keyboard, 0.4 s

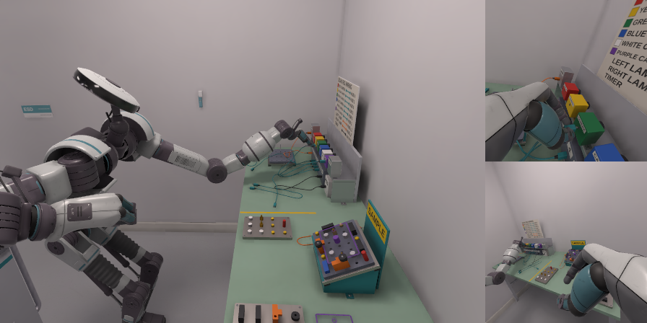R -303 379 563, 0 71 71, 98 -13 13, 13, tips 22 34 153, 23 81 155, 8 54 93. L 396 611 1651, 74 67 -4, -6 1 -100, 0, tips 23 -44 153, 24 -73 155, 9 -56 79. Base. Camera 786, -1 40 92, 100 4 0

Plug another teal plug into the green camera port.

L> d5 f4 w2 x1
